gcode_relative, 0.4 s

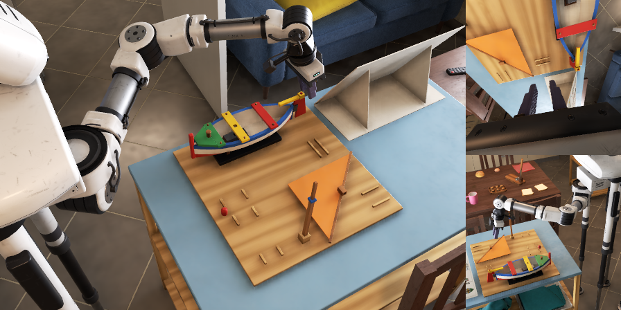R 844 84 276, 27 0 -96, 0 100 0, 25. Base. Camera 243 -633 1073, 30 58 -76, 88 -47 -1

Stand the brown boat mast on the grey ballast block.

G91 G1 X-48.1 Y-79.1 Z14.1 A0.2 B4.6 C0.0 S25.0
